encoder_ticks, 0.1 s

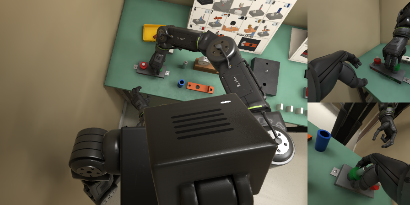R joints 71 -3 -124 46 -41 68 56, 435 28 55, 1 2 -100, -90 43 0, 36, tips 13 16 104, 20 64 105, 6 64 105, -8 34 55, -18 33 50. L joints -35 13 -40 126 -69 -67 111, 298 103 118, 55 -18 -82, -60 -76 -23, 39, tips 12 -13 104, 20 -66 105, 5 -65 105, -9 -34 56, -18 -33 50. Torso joints 905. Base. Camera 119 62 1004, 15 0 -99, -2 -100 0
2861,2019,632,2573,1585,2818,2687,36,13,16,104,20,64,105,6,64,105,-8,34,55,-18,33,50,1649,2194,1590,3486,1265,1291,3309,39,12,-13,104,20,-66,105,5,-65,105,-9,-34,56,-18,-33,50,905,0,0,2048

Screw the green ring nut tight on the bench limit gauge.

2836,1985,665,2505,1520,2904,2630,36,12,16,104,20,63,105,6,63,105,-8,34,55,-18,33,49,1649,2194,1589,3487,1265,1290,3308,40,13,-13,104,20,-66,105,5,-65,105,-9,-34,56,-17,-33,49,905,0,0,2048
